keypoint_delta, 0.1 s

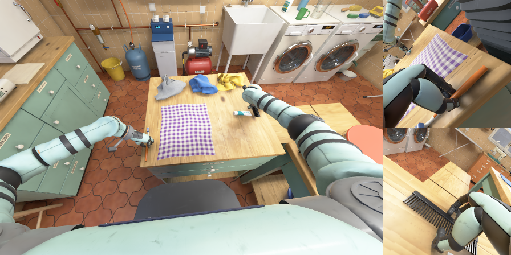R 392 607 523, 0 98 21, 100 -1 4, 18, tips 14 17 91, 14 59 92, 5 37 56. L -217 592 263, 0 100 0, -99 0 -10, 8, tips 13 -25 105, 18 -45 106, 3 -45 106. Base. Head -6 54. Camera 1425, 1 85 53, 100 -1 0

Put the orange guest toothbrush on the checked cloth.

R500502500515499501486499499t499502499i501494498m500500498 L500501501507501500492501498t501489497i499505497m500505498 B500500500
